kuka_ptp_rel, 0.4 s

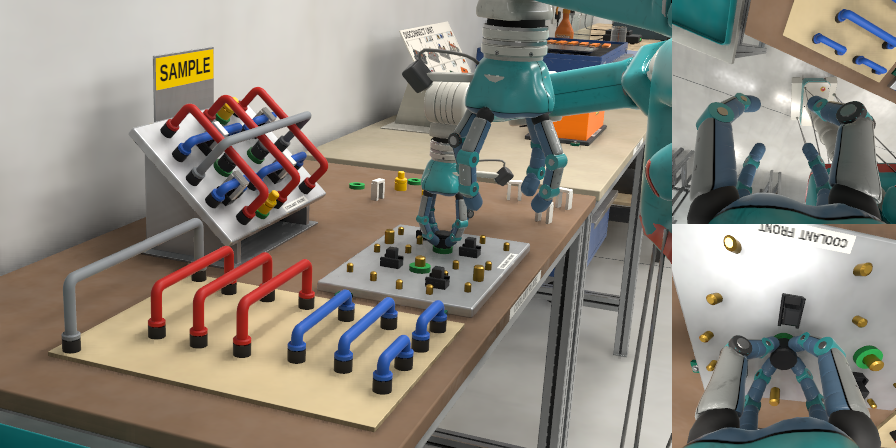R joints 48 62 -47 119 77 -97 29, 393 -283 34, 0 0 -100, 85 52 0, 20, tips 0 -16 122, 16 0 122, 0 17 122, -18 0 122. L joints 99 80 -73 112 -67 96 10, 398 299 255, 0 -1 -100, 71 -71 0, 70, tips 0 42 123, 41 0 123, 0 -41 123, -41 0 123. Torso joints 436. Base. Camera 543 1217 477, 1 -96 -27, -100 -2 3

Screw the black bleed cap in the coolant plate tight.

R: PTP_REL {A1 -0.24, A2 -0.09, A3 0.25, A4 0.28, A5 -0.50, A6 -0.08, A7 3.52}
R: GRIP(4.8)
